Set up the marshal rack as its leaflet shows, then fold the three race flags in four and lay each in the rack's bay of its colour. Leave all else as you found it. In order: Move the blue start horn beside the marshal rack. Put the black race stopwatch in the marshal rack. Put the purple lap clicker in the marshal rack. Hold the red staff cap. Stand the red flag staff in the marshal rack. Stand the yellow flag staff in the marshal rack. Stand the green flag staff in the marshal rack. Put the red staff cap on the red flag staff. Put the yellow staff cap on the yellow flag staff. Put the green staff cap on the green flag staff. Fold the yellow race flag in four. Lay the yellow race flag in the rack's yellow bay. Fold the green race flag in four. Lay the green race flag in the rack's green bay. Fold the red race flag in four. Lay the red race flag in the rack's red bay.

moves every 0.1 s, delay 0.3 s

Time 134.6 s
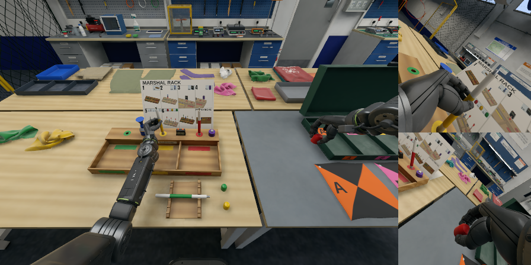C546 R597590335500600500497500600018t513524604i520554605m505554605r491536547l481535543e627552243 L446621394549505587587507450009t513474605i518452605m504453605r490455602l477457592e437621271 E500545

L499501499
hold
hold
L500500500
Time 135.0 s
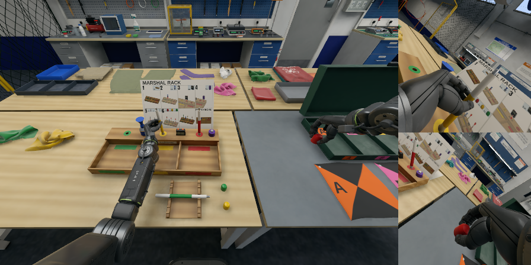C546 R597590335500600500497500600018t513524604i520554605m505554605r491536547l481535543e627552243 L446622394549505587587507450009t513474605i518452605m504453605r490455602l477457592e439622271 E500545

L500499499t499491497i499506498m500503499
Lt500497499i500502499m500501499r500501500
Lt500501500i500499500m500499500r500499500l500499500
L499499499t500501500i500498500r500498500l500498500
Lt500501500i500498500m500498500r500497500l500497500
Lt500502500i500498500m500497500r500497500l500497500
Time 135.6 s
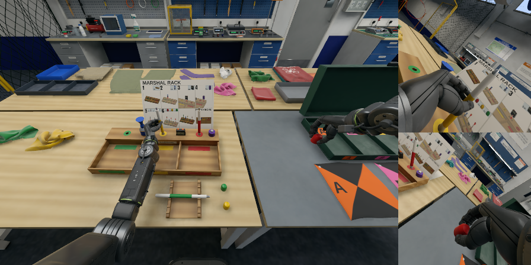C546 R597590335500600500497500600018t513524604i520554605m505554605r491536547l481535543e627552243 L446622394549505587587507450010t513475605i518452605m503452605r490455603l477457592e439622271 E500545

Lt500504500i500494500m500494500r500494500l500495500
Lt500502500m500494500r500492500l500493500
Lt499500500l499490500
Ll500492500
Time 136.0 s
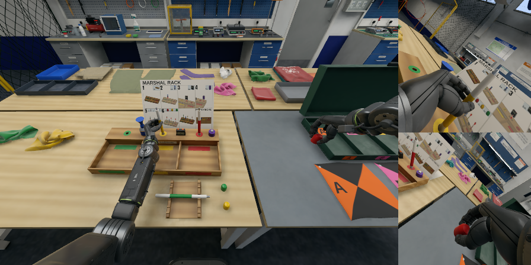C546 R597590335500600500497500600018t513524604i520554605m505554605r491536547l481535543e627552243 L446622394549505587587507450016t513478605i518448606m503449605r490451602l477453592e439622271 E500545

Lt499501500i500498500m500497500r500496500l500493500
Lt500505500i500494500m500494500r500493500l501492500
hold
hold
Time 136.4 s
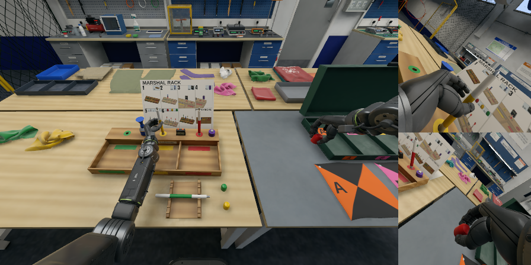C546 R597590335500600500497500600018t513524604i520554605m505554605r491536547l481535543e627552243 L446622394549505587587507450021t513478605i518444606m503444605r490444602l477443592e439622271 E500545

hold
hold
hold
hold
hold
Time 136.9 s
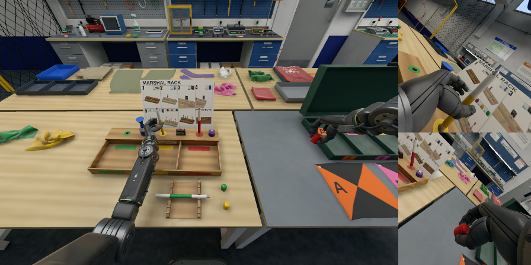C546 R597590335500600500497500600018t513524604i520554605m505554605r491536547l481535543e627552243 L446622394549505587587507450031t513483605i518439606m503439605r490438602l477436592e439622271 E500545

hold
L494498493
L488497487
L483496478
L482495472t500499500i500501500m500501500r500501500l500501500
Rt502516495 L487493470497505503500
L494493470493511506500
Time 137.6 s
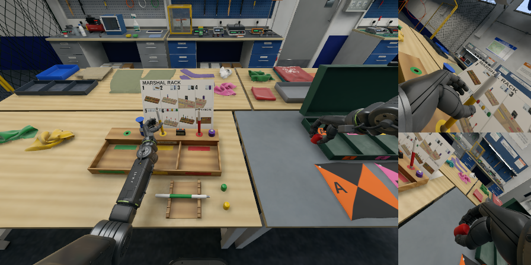C546 R597590335500600499497501600018t513524604i520554605m505554605r491536547l481535543e627552243 L443621390549505587587507451031t513483605i518439606m503439605r490438602l477436592e435622268 E500545

L501493470489515508500
L505495470487518509500
L508495470486518509500
L510494471486519509500
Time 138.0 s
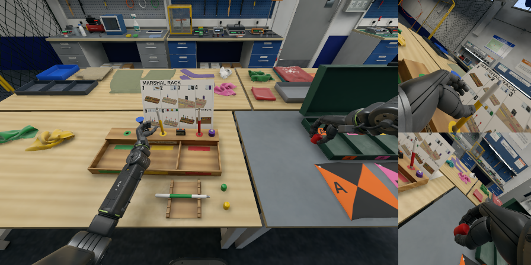C546 R597590335500600500497500600018t514524604i520554605m505554605r491536547l481535543e627552243 L441619382555512583582508444030t513482605i518439606m503440605r490438602l477437592e418621261 E500545

L512493471486518509500
L513491471487519510500
L514493470487518510500
L515494469487518510500t500499500i500501500r500501500l500501500e463448510
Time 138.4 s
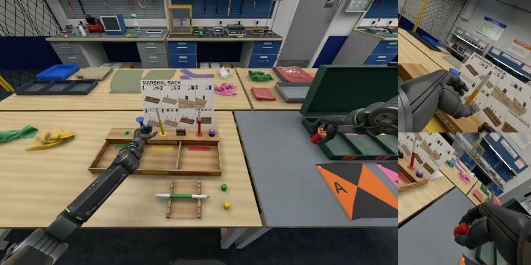C546 R598590335500600500497500600018t514524604i520554605m505554605r491536547l481535543e627552243 L445618373568529568569506428030t513482605i518439606m503440605r490438602l477437592e397608260 E500545

L516496468488517512500m500501500
L516497467490515515500
L517500466492514517500
L519503466493513519500
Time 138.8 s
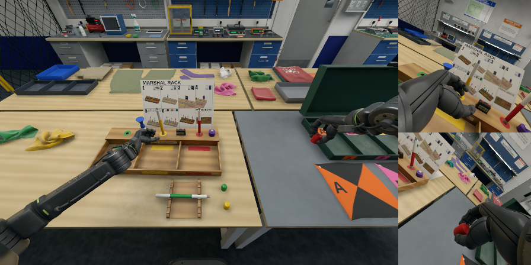C546 R598590335500600500497500600018t514524604i520554605m505554605r491536547l481535543e627552243 L451616362575547547552502415028t513481605i518440606m503440605r490439602l477438592e385593262 E500545

L523506465494513519500
L526508465494513520500
Rt500516495 L529509464494513520500
L530510464494513520500
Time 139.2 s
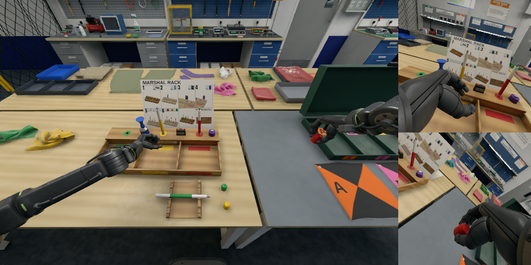C546 R598589335500600500497500600018t514524604i520554605m505554605r491536547l481535543e627552243 L456618352570563535542504409028t513481605i518440606m503441605r490439602l477438592e381585264 E500545

L530511464494513519500
L530513464494512519500
L529515465495512519500e516508520
L529516466495512520500
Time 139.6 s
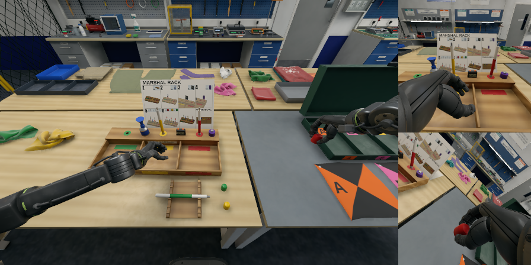C546 R598589335500600500497500600018t514524604i520554605m505554605r491536547l481535543e627552243 L465622341558578521528506404028t513481605i518440606m503441605r490439602l477438592e382585267 E500545

L528516468495512520500
L526516470494512520500
L524516471494512519500
L523516472495511518500e527508526
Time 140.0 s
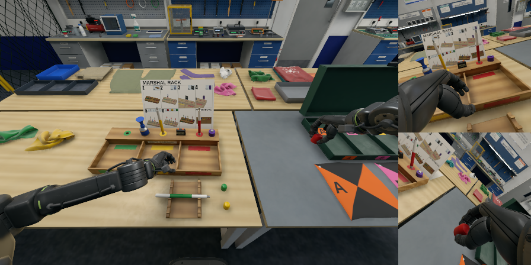C546 R598590335500600500497500600018t513524604i520554605m505554605r491536547l481535543e627552243 L474627330542590510514505401028t513481605i518440606m503441605r490439602l477438592e388589273 E500545

L522516474496508517500e528484543
L522516475498506515500e536447567
L517519478499503515500e553417582
L512522482500502516500e571409579
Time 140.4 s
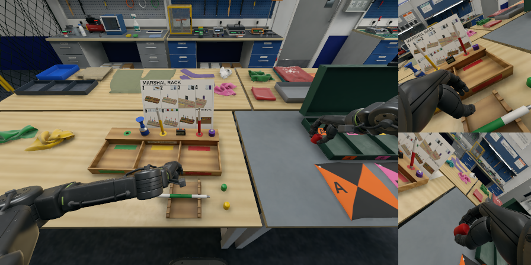C546 R598590335500600500497500600018t513524604i520554605m505554605r491536547l481535543e627552243 L482633320524597501502501400028t513481605i518440606m503441605r490439602l477438592e396591282 E500545

L505521487500500516500e574423560
L501517491500500514500e565447538
Rt499516495 L499510494500500510500e544467521
L499505496
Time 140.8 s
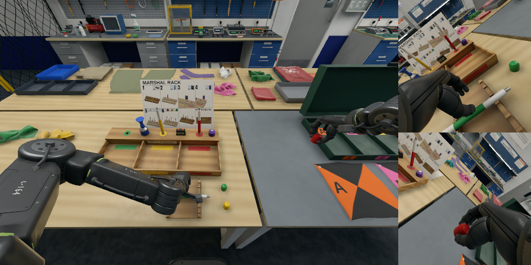C546 R597590335500600499497501600018t514524604i520554605m505554605r491536547l481535543e627552243 L487640313508600500498500400028t513481605i518440606m503441605r490439602l477438592e414567305 E500545

hold
hold
hold
hold
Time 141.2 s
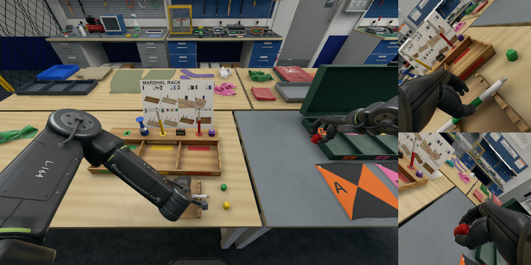C546 R597589335500600500497500600018t513524604i520554605m505554605r491536547l481535543e627552243 L487642312500600500498500400028t513481605i518440606m503441605r490439602l477438592e425560311 E500545

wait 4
L499500499
hold
hold
L499503499t500497500i500503500m500503500r500503500l500503500
L500506499t500495499i500503499m500501500
L500510498t500498500i500502500m500501500l500501500
L501512498t500497499i500502499l500501500
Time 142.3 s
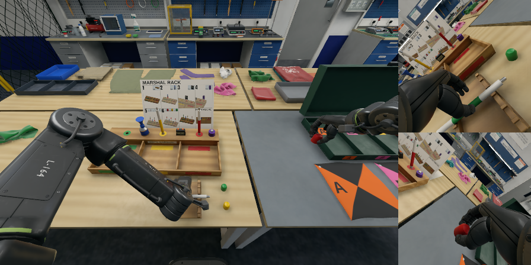C546 R597589335500600500497500600018t513524604i520554605m505554605r491536547l481535543e627552243 L487643312499600500498500400027t513481605i518441606m503441605r490440602l477439592e426560311 E500545

L501514498t500494499i500504500m500502500r500501500
L502515498500500499500t500499500i500501500m500500501
L501513498t500496499i500502500m500501500
L500510499t500504501i500498500e504505500
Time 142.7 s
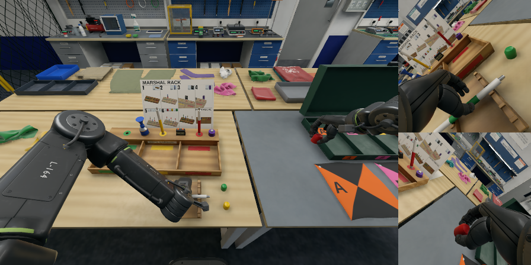C546 R597589335500600500497500600018t513524604i520554605m505554605r491536547l481535543e627552243 L488646312499600500498500400021t513477604i518444605m503442605r490442602l477441592e427563310 E500545

hold
L499502499
hold
hold
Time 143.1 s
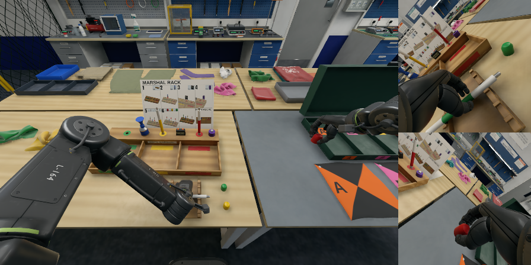C546 R597590335500600500497500600018t513524604i520554605m505554605r491536547l481535543e627552243 L488650312500600500498500400019t513475604i518445605m503443605r490443602l477441592e428565310 E500545

Lt500495500i500504500m500504500r500506500l500505500
hold
Rt501516495 L500499499t500495500m500505500r500506500l500505500
Lt500495500i500504500m500505500r500506500l500506500
Lt500495500i500504500m500505500r500506500l500506500
